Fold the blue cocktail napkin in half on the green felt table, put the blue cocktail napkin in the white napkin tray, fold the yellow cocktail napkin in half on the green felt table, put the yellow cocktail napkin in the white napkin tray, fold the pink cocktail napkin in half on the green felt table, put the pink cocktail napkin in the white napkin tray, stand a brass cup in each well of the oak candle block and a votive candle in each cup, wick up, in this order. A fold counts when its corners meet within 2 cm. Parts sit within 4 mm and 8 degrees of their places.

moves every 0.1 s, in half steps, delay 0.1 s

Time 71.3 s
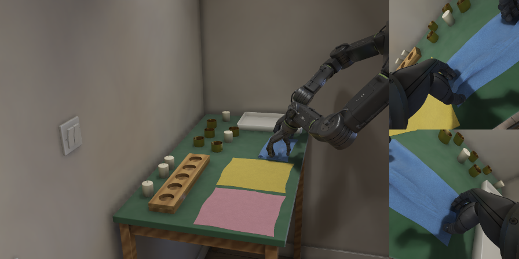C521 R592684704513599494409514539046t512510605i518569605m503569606r489569602l477571591e663603737 L579684659513599495591486462046t512490604i517432605m503431605r489431602l477429592e609631577

R514500492 L514502492
R516498491 L514500492
R514498492 L514500492
R514498492 L513498493
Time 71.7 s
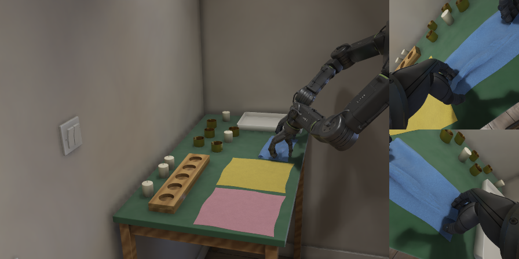C521 R595685703513599494409514538046t512510605i518569605m503569606r489569602l477571591e664603737 L581685658513599495591486462046t512490604i517432605m503431605r489431602l477429592e609632576

R514500492 L513500493
R517500492e501496501 L513500493
R517500492 L513500493
R517498492 L513498493
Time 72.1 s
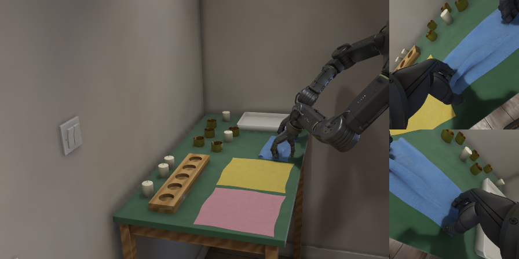C521 R597685702513599494409514539046t512510605i518569605m503569606r489569602l477571591e666603738 L583685657513599495591486462046t512490604i517432605m503431605r489431602l477429592e610632575

R514498492 L513498493
R516498494 L513498493
R516498494 L513498493
R514498492 L512498495
